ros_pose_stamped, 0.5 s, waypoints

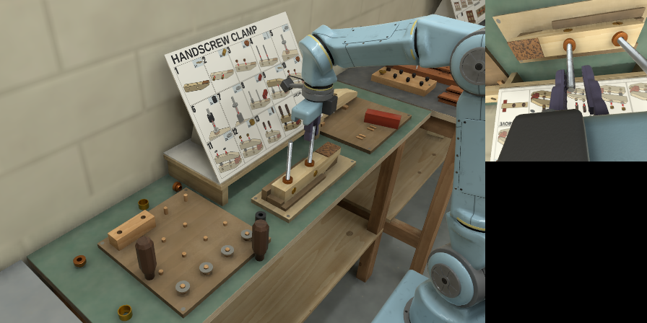R 462 -51 146, 0 0 -100, -9 100 0, 20. Base. Camera 15 722 665, 53 -62 -57, -76 -65 0
pose: {position: {x: 0.4619, y: -0.0510, z: 0.1456}, orientation: {x: 0.043, y: -0.999, z: 0.002, w: 0.002}}
gripper: {position: 0.0204}
base: {forward: 0.0000, left: 0.0000, turn_left: 0.000}

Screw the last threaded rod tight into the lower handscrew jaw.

pose: {position: {x: 0.4684, y: -0.0466, z: 0.1451}, orientation: {x: 0.481, y: -0.877, z: 0.000, w: 0.003}}
base: {forward: 0.0000, left: 0.0001, turn_left: 0.000}
